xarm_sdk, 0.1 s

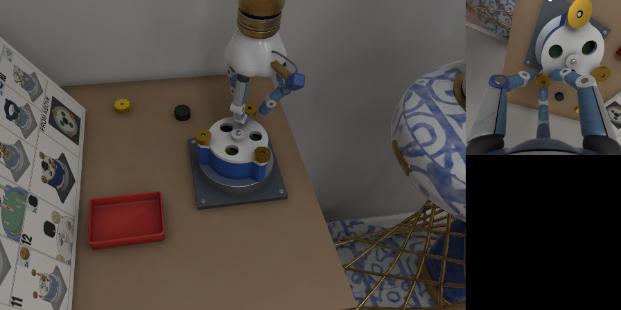R 437 -95 99, 0 0 -100, 100 -9 -1, 30, tips 0 -23 147, 20 11 146, -20 12 146. Base. Camera 568 404 565, -14 -64 -75, -99 16 5
arm.set_servo_cartesian([436.7, -94.6, 99.5, -179.7, -0.1, 85.0])
arm.set_gripper_position(179)
arm.move_thumb(0.0, -22.9, 146.7)
arm.move_index(19.7, 11.2, 146.3)
arm.move_middle(-20.2, 11.8, 146.4)
base.move(0.0, 0.0, 0.0)

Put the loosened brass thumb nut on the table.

arm.set_servo_cartesian([436.7, -94.6, 99.5, -179.7, -0.1, 56.0])
arm.set_gripper_position(180)
arm.move_thumb(0.0, -22.1, 146.7)
arm.move_index(19.8, 11.3, 146.2)
arm.move_middle(-20.3, 11.8, 146.3)
base.move(0.1, -0.1, 0.0)
